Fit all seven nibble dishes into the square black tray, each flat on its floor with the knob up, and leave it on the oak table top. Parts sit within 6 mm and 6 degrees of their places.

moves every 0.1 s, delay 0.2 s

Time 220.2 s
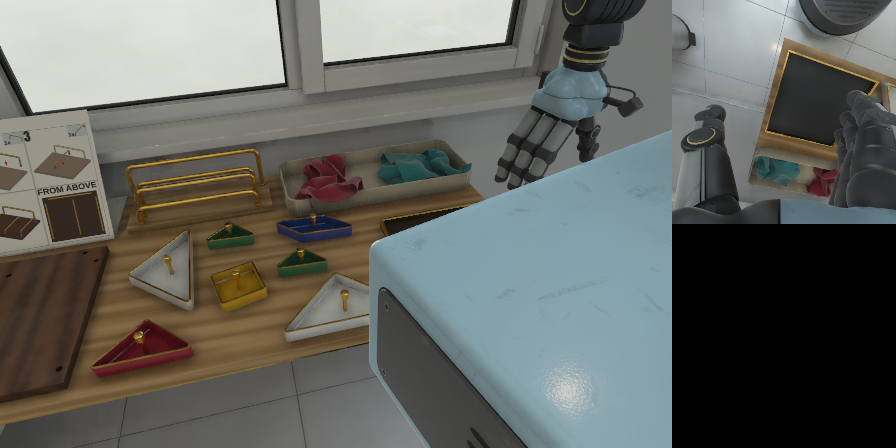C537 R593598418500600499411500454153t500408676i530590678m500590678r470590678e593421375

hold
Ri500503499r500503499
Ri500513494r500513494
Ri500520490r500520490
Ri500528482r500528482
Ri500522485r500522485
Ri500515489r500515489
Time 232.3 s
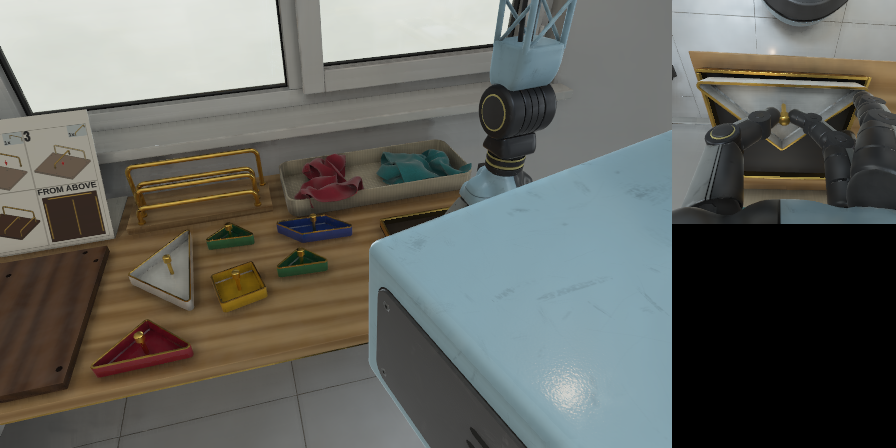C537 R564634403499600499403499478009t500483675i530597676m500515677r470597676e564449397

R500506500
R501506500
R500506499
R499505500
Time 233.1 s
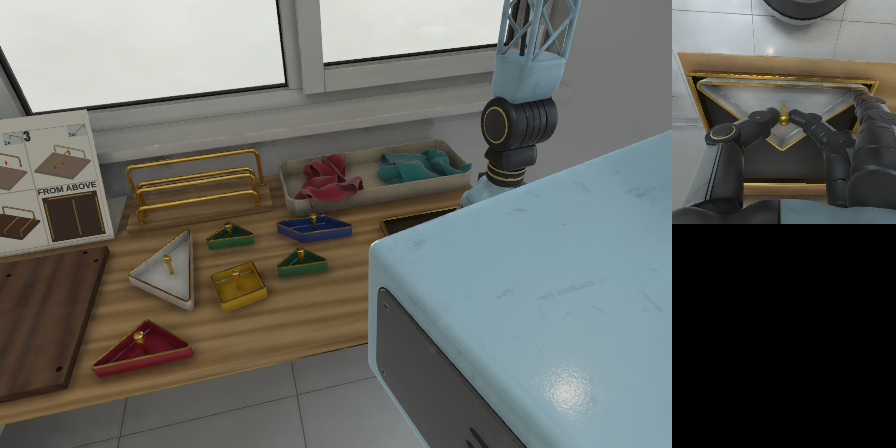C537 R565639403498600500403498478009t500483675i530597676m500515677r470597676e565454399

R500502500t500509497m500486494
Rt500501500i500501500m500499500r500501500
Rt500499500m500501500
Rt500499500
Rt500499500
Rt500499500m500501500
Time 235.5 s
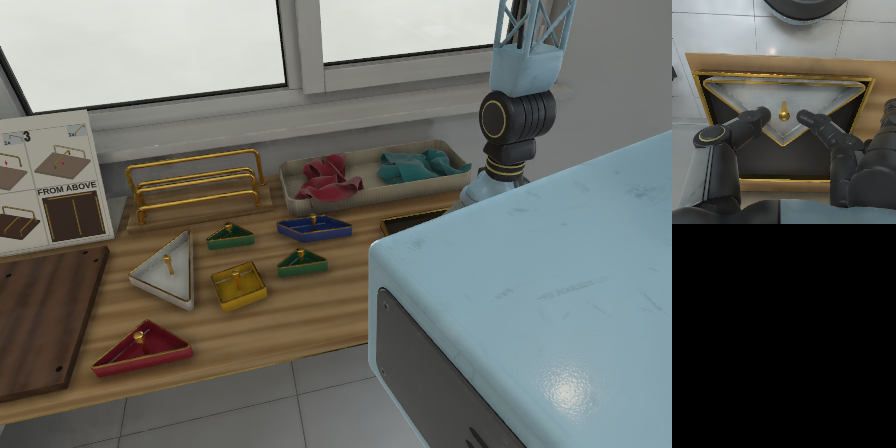C537 R564635403500600500402500479034t500470676i530624657m500528678r470624657e563450397

R470478502
R457486503
R450493504
R447497504500501500500
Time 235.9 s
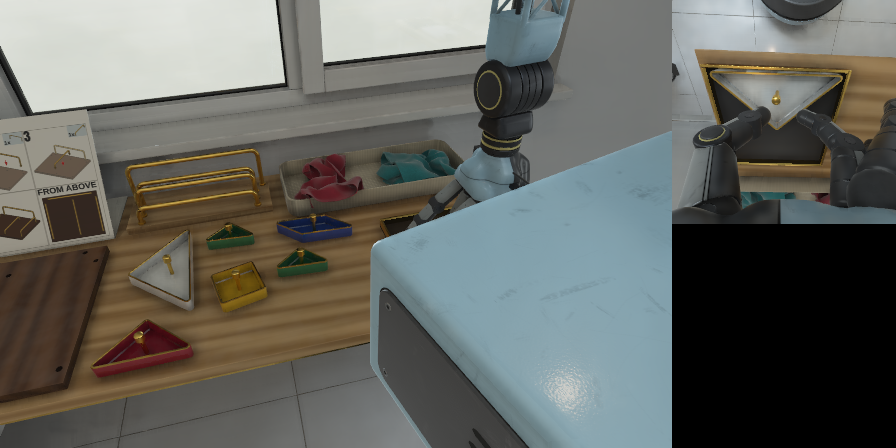C537 R559624403499600500402499478035t500470676i530624657m500528678r470624657e559440392

R446499504
R446500503500501500500
R447500504500501500500
R447500503
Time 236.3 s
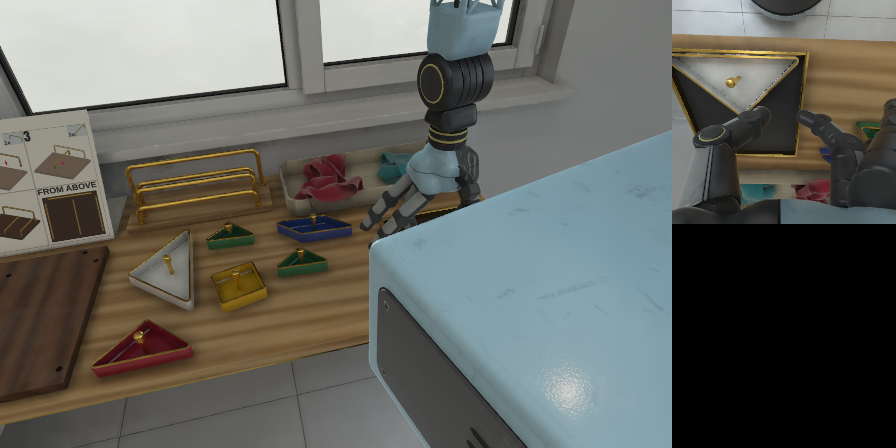C537 R537622405500600500402500479035t500470676i530624657m500528678r470624657e542438389

R447500503500501500500
R447500503
R447500503
R447500504500501501500
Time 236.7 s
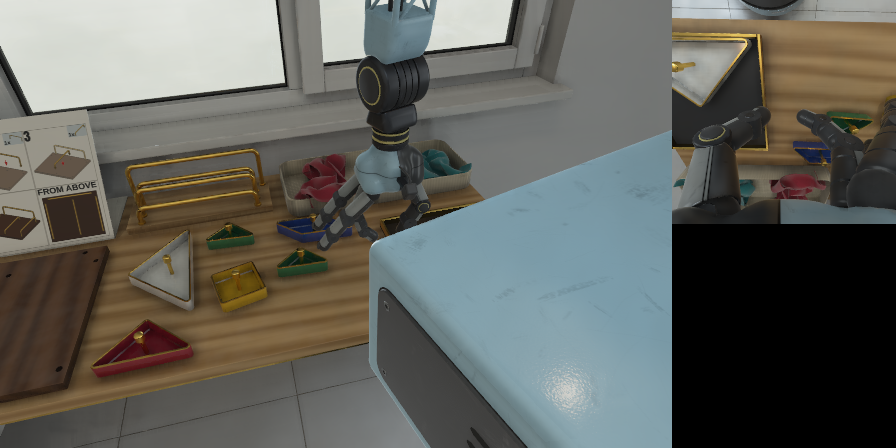C537 R515622407500600500402500481035t500470676i530624657m500528678r470624657e526440384

R448500503e466507486
R448500503
R447499502501501500500
R447499503
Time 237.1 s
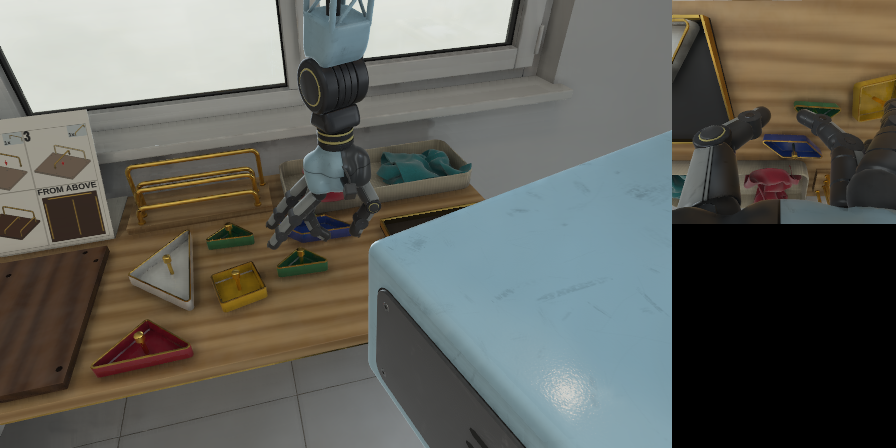C537 R493622408500600499402500482035t500470676i530624657m500528678r470624657e512442379

R448500503
R448500504500501500500
R448499504
R448499503
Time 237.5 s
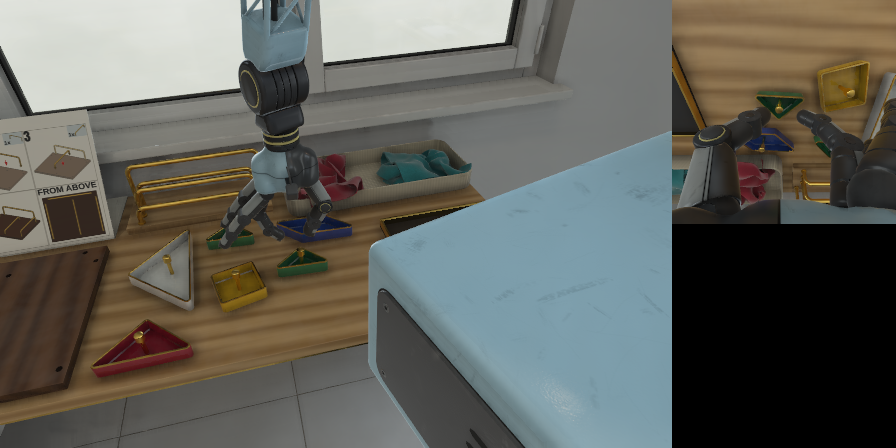C537 R471622409500600500401500483035t500470676i530624657m500528678r470624657e498446373

R448500503
R447500504500501501500
R447500504
R447499504
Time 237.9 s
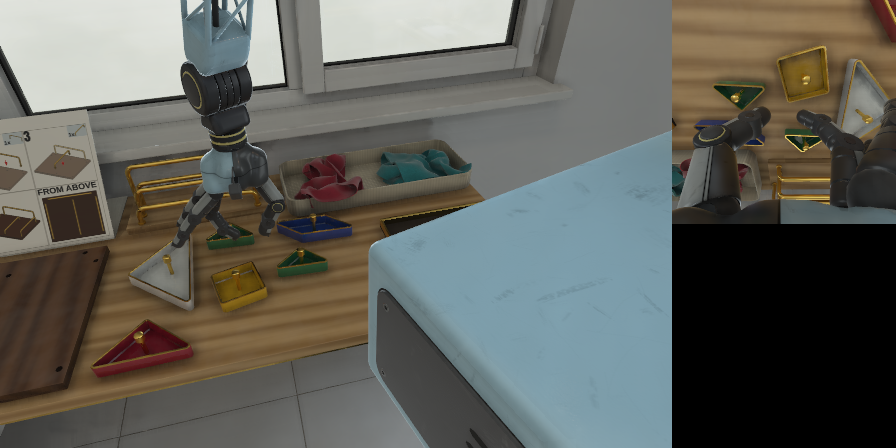C537 R449622411500600500401500484035t500470676i530624657m500528678r470624657e487452367

R447499503501501500500
R448500503
R451502503500501501500
R458506504
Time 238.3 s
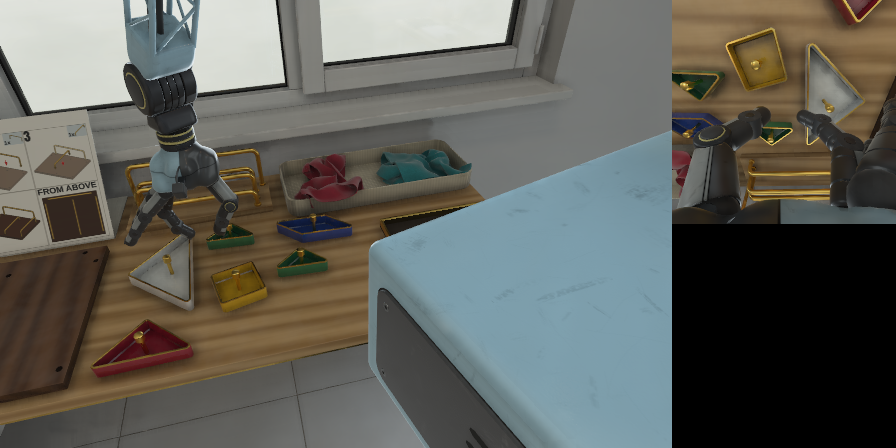C537 R427622413500600499401500486035t500470676i530624657m500528678r470624657e478462363

R465510503
R476514502
R488517500501500501500
R497515500
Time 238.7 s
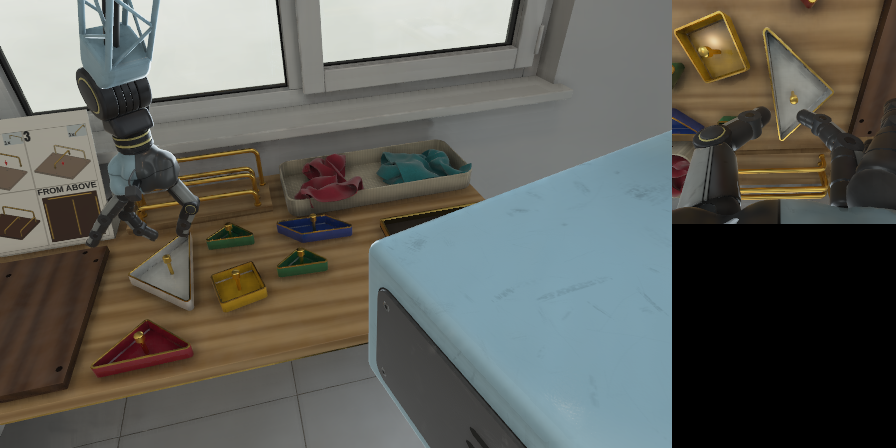C537 R409624414500600499401500487035t500470676i530624657m500528678r470624657e471474360

R500511500
R500506501
hold
R501500500
